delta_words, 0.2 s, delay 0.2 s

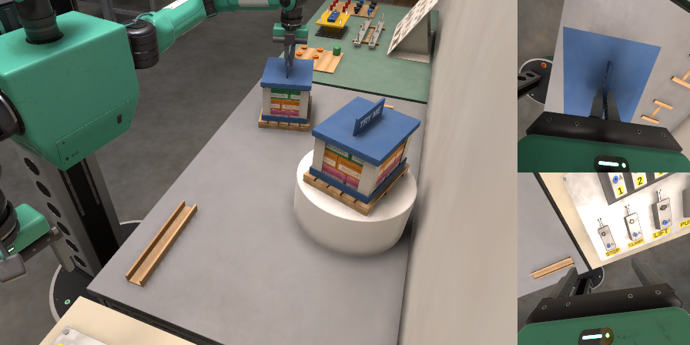R -323 484 298, 0 100 -1, -57 0 -82, 103. L 104 570 1221, 0 100 0, 99 0 -15, 5. Base. Camera 778, 0 66 75, 100 0 0

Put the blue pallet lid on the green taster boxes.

R right 0 L down 9 tipaway 0 close 5 B500500500
